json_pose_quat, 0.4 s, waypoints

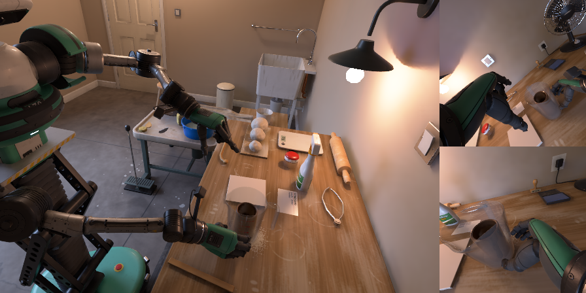R 673 4 51, 25 70 -67, 94 -34 0, 62, tips 15 9 125, 21 85 126, 4 85 125, -12 86 122, -28 88 110. L 588 114 266, 41 -10 -91, -88 21 -42, 68, tips 15 10 124, 15 -102 125, 6 -43 74, -10 -40 66, -22 -39 60. Camera 699 -485 684, -16 82 -55, 97 22 6
{"right": {"position": [0.673, 0.004, 0.051], "rotation": [0.236, -0.747, -0.524, -0.334], "gripper": 0.062, "thumb": [0.015, 0.009, 0.125], "index": [0.021, 0.085, 0.126], "middle": [0.004, 0.085, 0.125], "ring": [-0.012, 0.086, 0.122], "little": [-0.028, 0.088, 0.110]}, "left": {"position": [0.588, 0.114, 0.266], "rotation": [0.132, -0.605, 0.766, -0.172], "gripper": 0.068, "thumb": [0.015, 0.010, 0.124], "index": [0.015, -0.102, 0.125], "middle": [0.006, -0.043, 0.074], "ring": [-0.010, -0.040, 0.066], "little": [-0.022, -0.039, 0.060]}}

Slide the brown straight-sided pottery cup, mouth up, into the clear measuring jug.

{"right": {"position": [0.652, -0.049, 0.089], "rotation": [0.214, -0.772, -0.503, -0.325], "index": [0.021, 0.085, 0.125], "little": [-0.028, 0.089, 0.109]}, "left": {"position": [0.588, 0.114, 0.267], "thumb": [0.015, 0.011, 0.124], "index": [0.015, -0.103, 0.125], "little": [-0.021, -0.039, 0.060]}}
